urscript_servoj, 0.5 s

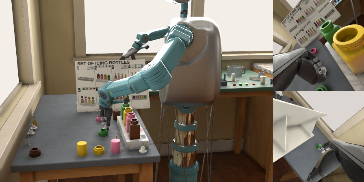R joints 80 88 -90 124 -104 43 -170, 399 -336 182, 0 0 -100, 87 50 0, 96, tips 15 -12 123, 21 106 124, 4 106 125. L joints 28 70 -55 107 86 -38 -39, 371 289 28, 0 1 -100, -50 87 0, 29, tips 15 -25 124, 21 -68 125, 4 -69 125. Torso joints 404. Base. Camera -32 1660 588, 18 -95 -26, -98 -19 1
servoj([1.3878, 1.5331, -1.5626, 2.1612, -1.8192, 0.7423, -2.9657]) # right
rq_move(0) # right
set_thumb([0.015, -0.012, 0.123]) # right
set_index([0.021, 0.106, 0.124]) # right
set_middle([0.004, 0.106, 0.125]) # right
servoj([0.4833, 1.2156, -0.9588, 1.8683, 1.4949, -0.6553, -0.6834]) # left
rq_move(179) # left
set_thumb([0.015, -0.025, 0.124]) # left
set_index([0.021, -0.068, 0.125]) # left
set_middle([0.004, -0.069, 0.125]) # left
set_torso([0.404])
set_base([0.000, 0.000, 0.0000])

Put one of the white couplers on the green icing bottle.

servoj([0.4808, 1.2107, -0.9603, 1.8614, 1.4941, -0.6524, -0.6885]) # left
rq_move(218) # left
set_thumb([0.015, -0.031, 0.124]) # left
set_index([0.021, -0.058, 0.125]) # left
set_middle([0.004, -0.061, 0.125]) # left
set_base([0.000, 0.000, 0.0001])
